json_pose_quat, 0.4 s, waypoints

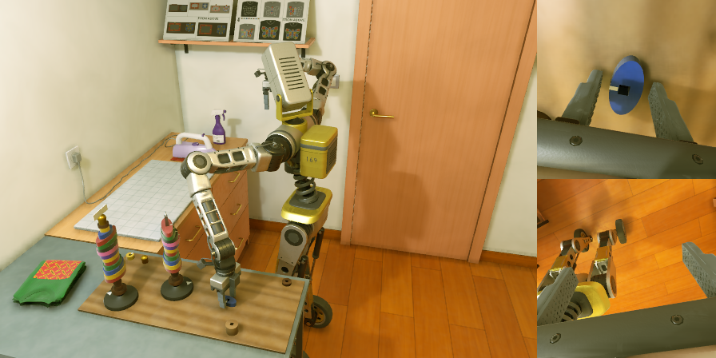R 273 -297 1256, 0 0 -100, 0 -100 0, 110. L 46 597 867, 0 0 -100, -9 -100 0, 50. Base. Camera -535 1504 1894, 37 -80 -47, -91 -41 -2
{"right": {"position": [0.273, -0.297, 1.256], "rotation": [0.000, -1.000, 0.001, 0.000], "gripper": 0.110}, "left": {"position": [0.046, 0.597, 0.867], "rotation": [0.000, -0.999, 0.043, 0.000], "gripper": 0.050}, "base": [0.000, 0.000, 0.000]}

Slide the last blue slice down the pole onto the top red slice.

{"left": {"position": [0.046, 0.597, 0.873], "rotation": [0.000, -1.000, 0.028, 0.000], "gripper": 0.000}}
